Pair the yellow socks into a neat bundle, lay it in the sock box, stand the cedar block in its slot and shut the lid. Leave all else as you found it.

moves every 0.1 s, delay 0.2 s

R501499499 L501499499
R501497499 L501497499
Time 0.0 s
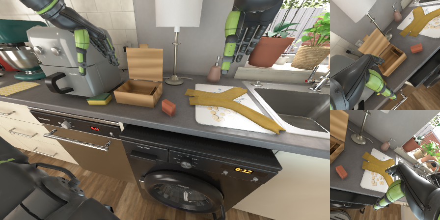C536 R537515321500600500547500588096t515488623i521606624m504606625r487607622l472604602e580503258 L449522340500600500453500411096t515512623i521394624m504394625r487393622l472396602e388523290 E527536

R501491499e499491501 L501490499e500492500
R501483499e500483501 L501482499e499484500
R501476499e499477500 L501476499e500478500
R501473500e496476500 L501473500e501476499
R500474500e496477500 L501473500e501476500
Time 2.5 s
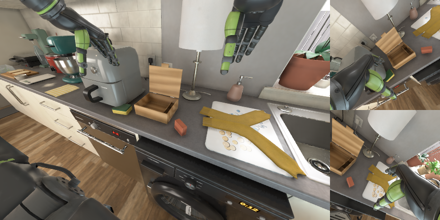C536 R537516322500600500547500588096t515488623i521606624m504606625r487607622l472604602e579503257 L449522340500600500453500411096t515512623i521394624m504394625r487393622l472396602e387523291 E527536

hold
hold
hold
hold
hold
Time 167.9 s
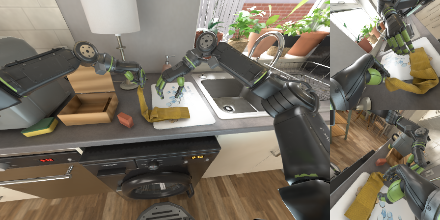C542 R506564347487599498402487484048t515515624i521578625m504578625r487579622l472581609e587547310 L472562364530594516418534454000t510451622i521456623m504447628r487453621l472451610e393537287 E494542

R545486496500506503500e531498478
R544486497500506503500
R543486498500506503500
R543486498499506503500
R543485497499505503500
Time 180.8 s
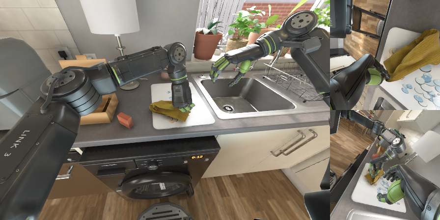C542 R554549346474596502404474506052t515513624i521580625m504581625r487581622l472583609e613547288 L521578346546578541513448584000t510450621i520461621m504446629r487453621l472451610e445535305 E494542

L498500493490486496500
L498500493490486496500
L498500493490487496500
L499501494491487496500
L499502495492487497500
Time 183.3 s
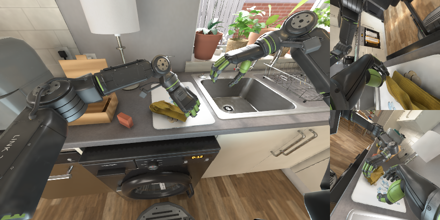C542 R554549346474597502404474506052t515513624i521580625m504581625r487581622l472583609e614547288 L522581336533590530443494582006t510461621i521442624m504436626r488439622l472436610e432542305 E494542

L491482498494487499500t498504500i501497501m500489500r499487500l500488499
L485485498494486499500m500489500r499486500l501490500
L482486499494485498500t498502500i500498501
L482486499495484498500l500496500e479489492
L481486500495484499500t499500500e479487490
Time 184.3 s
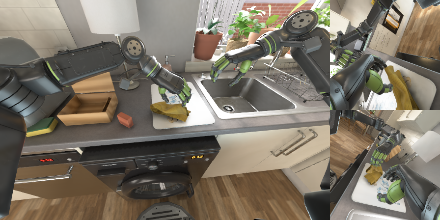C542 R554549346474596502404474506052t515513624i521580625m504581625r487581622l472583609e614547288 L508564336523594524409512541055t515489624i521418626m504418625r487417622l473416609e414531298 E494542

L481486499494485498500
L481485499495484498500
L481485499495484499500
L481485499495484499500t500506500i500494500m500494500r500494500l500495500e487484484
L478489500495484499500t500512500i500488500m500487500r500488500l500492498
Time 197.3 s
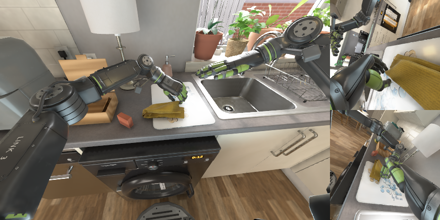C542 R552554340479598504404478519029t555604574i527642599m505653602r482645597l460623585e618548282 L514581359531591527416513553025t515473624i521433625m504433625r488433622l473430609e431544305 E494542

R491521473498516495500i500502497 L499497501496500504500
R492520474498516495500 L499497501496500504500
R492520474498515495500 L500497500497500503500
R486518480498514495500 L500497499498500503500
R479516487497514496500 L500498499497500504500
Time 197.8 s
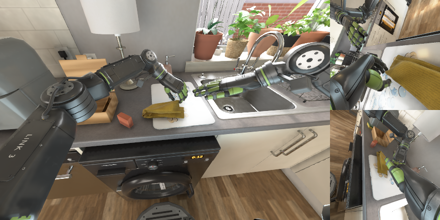C542 R549566326490599505412489547028t555604574i526641600m505653602r482645597l460622585e625550268 L513580360525595521415510552025t515473624i521433625m504433625r488433622l473430609e438542306 E494542

R475516491496513496500 L500498501497500504500
R476516492496513496500e492497519 L500498501497500503500
R477516491497513496500e491496520
R477515491497513497500e488497523 L499499498
R476515491497513497500e484497527
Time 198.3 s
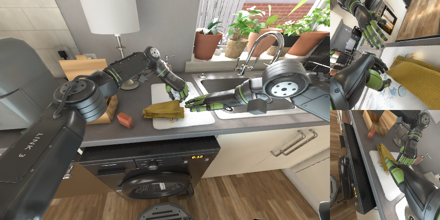C542 R538576320498600500427499568028t555604574i526641600m505653602r482645597l460622585e624550272 L514580360519597515415508552025t515473624i521433625m504433625r488433622l473430609e446541306 E494542

R477515493497513496500
R481513503498508497500 L499499499
R485511514
R487511519
R487510518
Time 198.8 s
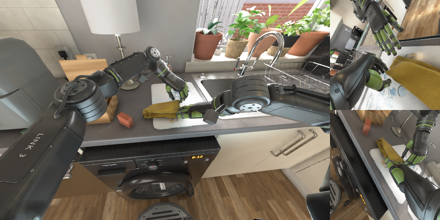C542 R528584319504600495441506581028t555604574i526641600m505653602r482645597l460622585e615548286 L514580360519597516415508552025t515473624i521433625m504433625r488433622l473430609e446541306 E494542

R491505510
hold
R499499499
R500499499
hold
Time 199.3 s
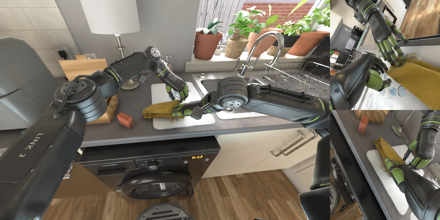C542 R524587325504600495441506580028t555604574i526641600m505653602r482645597l460622585e610550292 L514580360519597516415508552025t515473624i521433625m504433625r488433622l473430609e446541306 E494542

R500503503501500501500
R500507507
R500508505 L499499498500500501500
R499506501 L500499497
R499505499
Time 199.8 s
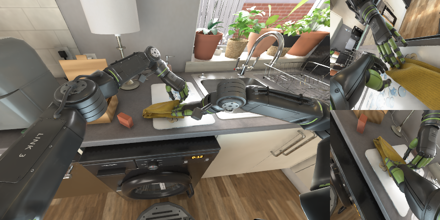C542 R524590327503600496441505581028t555604574i526641600m505653601r482645597l460622585e611551291 L514580360519597516415508552025t515473624i521433625m504433625r488433622l473430609e446541306 E494542

R499505499 L499499498
hold
hold
Rm499500501 L499496498501500499500
L499492498502500499500
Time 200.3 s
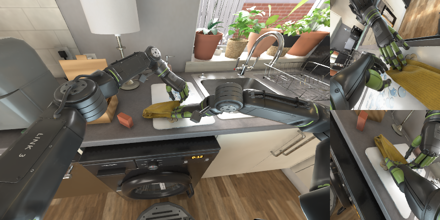C542 R524592327503600496441505581028t555604574i526641600m505654601r482645597l460622585e611553291 L514580360518597516415507552025t515473624i521433625m504433625r488433622l473430609e446541306 E494542

L499490498502500498500
L499490498502500498500
Rm500499501 L500491498501500498500i500500501
Rm501498502 L500490499501500498500
L499490499502500498500
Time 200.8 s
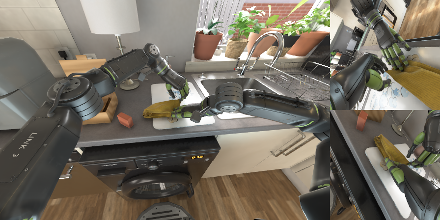C542 R524592327502600496441504581029t555604574i526641600m503654601r482645597l460622585e611553291 L514576360520596519415508552025t515473624i521433625m504433625r488433622l473430609e444540306 E494542

Rr501499501 L498490499
Rm501499501 L498493498501500499500
hold
Li500501499
hold
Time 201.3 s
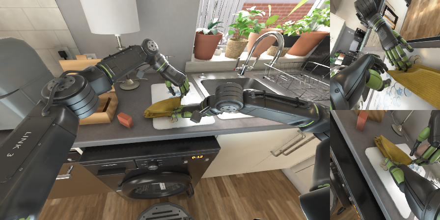C542 R524592327502600496441504581028t555604574i526641600m504653602r483645598l460622585e611553291 L514573360523595521415509552025t515473624i521433626m504433625r488433622l473430609e442538306 E494542

Rr499500500
hold
Li500499500
R498499499
Rm501500500
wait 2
R499500499499500502500 L498499497497494498500
R499502499497500503500 L497499496495489496500
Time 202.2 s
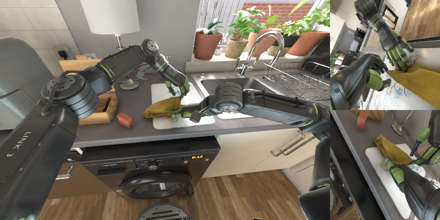C542 R524592327503600496441505581028t555604574i526641600m505653602r482645598l460622585e611553291 L514573360523595520415509552025t515473624i521433625m504433625r488433622l473430609e442538306 E494542

R499502499496500504500 L495499495494486495500
R499502499497500504500m500499501 L495500494493486495500i500500501
R500502499497500504500 L495500494493487495500
R501502500496500504500 L496500495494487495500
Rr501500500 L496500495494487495500
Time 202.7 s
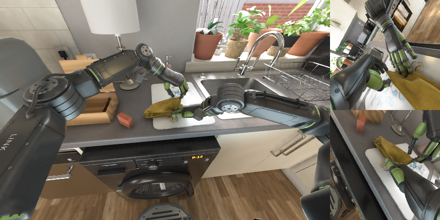C542 R524593327496600492441504580028t555604574i526641600m505654601r482645597l460622585e613554290 L513573358525595516407519532025t515473624i521433626m504433625r488433622l473430609e432540305 E494542

L495500494494487495500
R499501499m499498502 L495500494493486495500i499500499
L495500495493486495500
Rm499498503r499499501 L495499495494487495500
Rr499499502 L496498495494488496500
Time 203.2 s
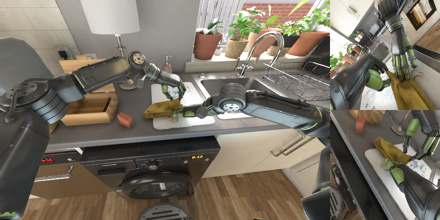C542 R524594328492599490441504580028t555604574i526641600m505654601r483646596l460622585e614555288 L511574355530595511405530505025t515473624i521433625m504433625r488433622l473430609e420541303 E494542

L497496496496492497500i501500500
Rr499498502 L498495497
Rm499497503 L498493498e500493499
L498491499i500499500
Rr499498502 L499490498
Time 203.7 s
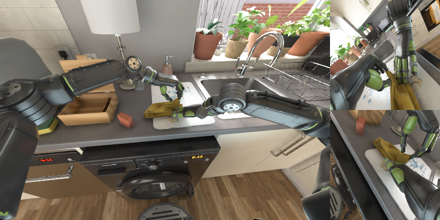C542 R524594328492599490440503580028t555604574i526641600m505654601r483646597l460622585e614555288 L510573354534594509407534489025t515473624i521433625m504433625r488433622l473430609e414540301 E494542

L499492497
Rr500499501 L499492498
Rr500501500 L499492498
Rm500496505 L499494498
L499497498
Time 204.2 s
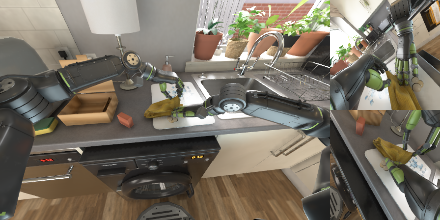C542 R524594328492599490441503580028t555604574i526641600m504654601r482644598l460622585e614555288 L510569353534594509407534489025t515473624i521433625m504433625r488433622l473430609e414537300 E494542

Rr501500500
Rr500500499
Rr500500499 Li500501500
Rr500499500
hold
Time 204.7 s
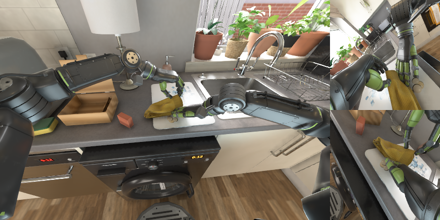C542 R524594328492599490441504580028t555604574i526641600m504653602r482645597l460622585e614555288 L510568353534594509407534489025t515473624i521432625m504433625r488433622l473430609e414537300 E494542

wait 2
R502494494
R505487489498500499500m499497503r500500501
R509486485
R512488482m500501499
R515490481m501503497
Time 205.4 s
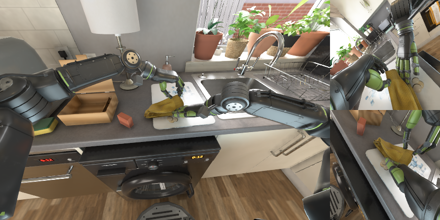C542 R525591325493599489441505580027t555604574i526641600m504651605r482645597l460622585e615554287 L510568353534594509407534489025t515473624i521433625m504433625r488433622l473430609e414537300 E494542

R515490481
R515491480
R514492482
R509495489
hold
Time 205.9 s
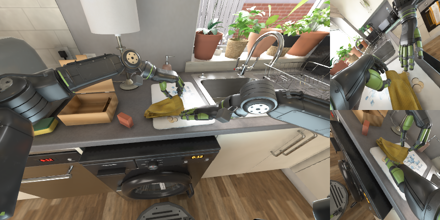C542 R533586316493599488441505580028t555604574i526641600m505653603r482645598l460622585e622552277 L510568353534594509407534489025t515473624i521433625m504433625r488433622l473430609e414537300 E494542

R499499499
hold
Ri500501499
Rt510492505i499496505m500498502
Rt523467521i497484514m500491509r501494506l501499501
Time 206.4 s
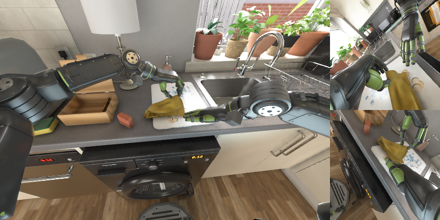C542 R535585313493599488441506580028t555604574i526641600m505653602r482645598l460622585e623552273 L510568353534594509407534489025t515473624i521433625m504433625r488433622l473430609e414537300 E494542

Rt514438538i496474520m499475518r503484514l503496505
Rt479416544i496474517m499464518r504473519l507489512
Rt441417529m500465512r504472516l510485514
Rt451450511i499489504r502481509l507489509
Rt469473498i500495502r501489504
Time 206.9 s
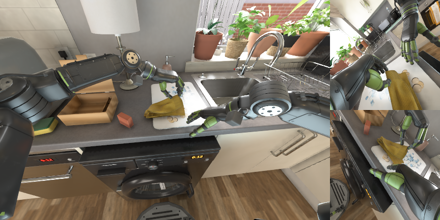C542 R535585313493599488441506580063t570543613i522616620m504627621r485628612l464618591e623552273 L510568353534594509407534489025t515473624i521433625m504433625r488433622l473430609e414537300 E494542

Ri500498501l502497502
R499498500500500501500t494503500i500493502m500495500r500493500l501496503
R500495506500503506500t497515501i500484502m500488500r500488500l501490505
R501492513500507511500i500486501m500488500r500488500l501491504 L498499499
R502491516500508513500t499510500i500490500m500488500r500488500l501492503 L498498499501500499500
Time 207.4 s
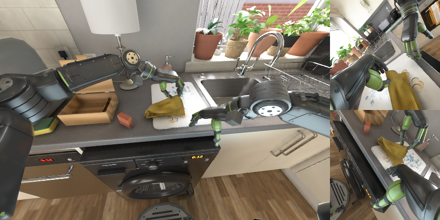C542 R535585313493599488441505580096t517491624i521604625m504605625r487605622l472602603e623552273 L510568353534594509407534489025t515473624i521433625m504433625r488433622l473430609e414537300 E494542

R501491516500508513500t500510500i500491500m500488500r500488500l500491502
R501490516501509514500t500511500i500490500m500488500r500488500l500483502 L499498499500500498500
R501490516501509514500t500510500i500491500m500488500r500488500l500485501 L499498499
R501491516500509514500t500509500i500490500m500488500r500489500l500495500 L498498499
R501492515500509514500t500504499i500497499m500498499r500495500l500499500 L499498498500501499500
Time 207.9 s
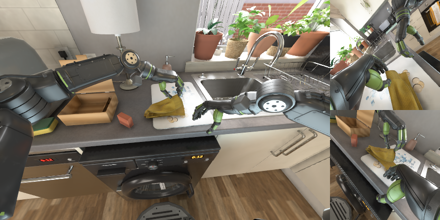C542 R535581322468594491453493588057t515512625i521583626m504584625r488584622l472584609e626553266 L509568353535593509407536489025t515473624i521433625m504433625r488433622l473430609e413537300 E494542

R501492515500509514500t500500499i500495500m500497500r500497500l500498500 L499498499
R500492516500508514500t500505499i500494499m500497500 L499498499501500499500
R499494517498507513500t501516497i500489498m500493499 L499498499501500498500
R496497516495506513500t500503500i500498500m500499500r500499500 L498498499
R494499516493506514500t500496501i500504501 L498498499500500499500
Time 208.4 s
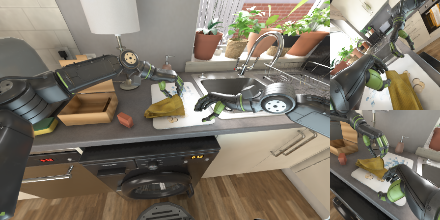C542 R535576332444583498471483594039t515519624i521572626m504574625r488574622l472575609e628554262 L509568353537593510408538490025t515473624i521433625m504433625r488433622l473430609e412538300 E494542

R494499516493506514500 L498498499500500499500
R494499515494506513500e497501509 L499498499500500499500
R494499514494506513500 L499498499500500499500
R494498514494505514500 L499498499500500499500
R493500514493505514500 L498498498500500498500
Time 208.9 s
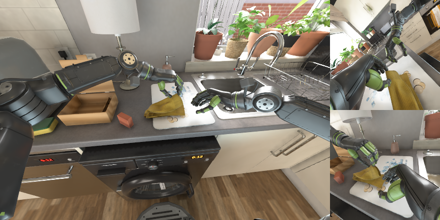C542 R532575341425566496485488598036t515522624i521572626m504573625r488573622l472575609e627555265 L509567353539592510409540490025t515473624i521433625m504433625r488433622l473430609e412539300 E494542

R494500515493506513500
R494500514493506512500 L498498499
R496499509496504508500
R498499503499501503500
R499499499
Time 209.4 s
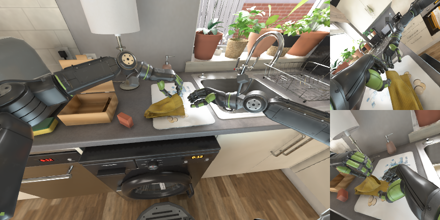C542 R529574349410544498497499600036t515521624i521572626m504573625r488573622l472575609e625558270 L509567353541591510410542490025t515473624i521433625m504433625r488433622l473430609e411540299 E494542

hold
hold
hold
R490500500
R481502501
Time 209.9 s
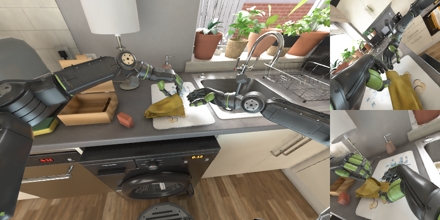C542 R529575350409542498498500600036t515521624i521572626m504573625r488573622l472575609e624558270 L509567353541591510410541490025t515473624i521433625m504433625r488433622l473430609e411540299 E494542

R477502501 L499499499
R478502500
R482501500
R487499500
R489498500e494500509
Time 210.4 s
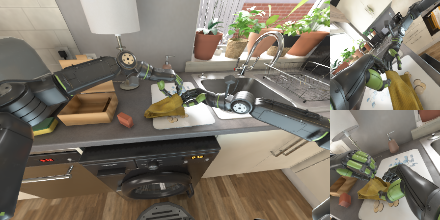C542 R519576351409542498498500600036t515521624i521572626m504573625r488573622l472575609e621560277 L509567353541591509410541490025t515473624i521433625m504433625r488433622l473430609e411540299 E494542

R489499499e494499509
R492499499
hold
L499498499501500499500
Rt500505500i500494500m500495500r500495500l500495500
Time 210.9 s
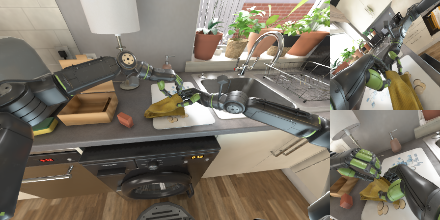C542 R515576352409542498498500600036t515521624i521572626m504573625r488573622l472575609e619560281 L509567353541591509410541490025t515473624i521433625m504433625r488433622l473430609e411540299 E494542

hold
Rt500505500i500494500m500495500r500495500l500495500
Rt500504500i500494500m500495500r500495500l500495500
Rt500504500i500494500m500495500r500495500l500495500
Rt500504500i500494500m500495500r500495500l500495500
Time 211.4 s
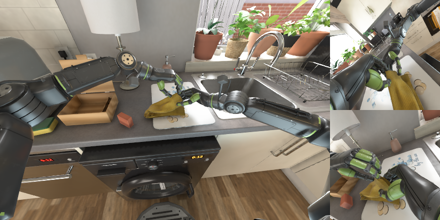C542 R515576352409542498498500600025t515527624i521566626m504567625r488568622l472569609e619560281 L509566353541591510410542491025t515473624i521433625m504433625r488433622l473430609e411540299 E494542

Rt500504500i500494500m500495500r500495500l500494500
Rt500504500i500494500m500495500r500495500l500494500
Rt499504500i500493500m500495500r500495500l501494500
Rt499504500i500493499m500495500r500495500l501494500
Rt500504500i500493499m500495500r500495500l500494500
